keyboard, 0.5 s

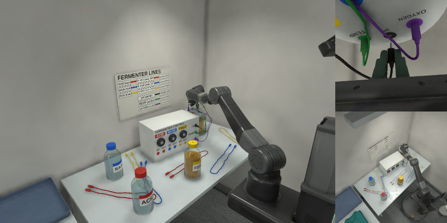R 199 530 1661, -11 70 70, -99 1 -17, 12. Base. Camera 1537, -1 33 94, 100 3 0

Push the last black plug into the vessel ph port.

> a1 f9 s1 x12
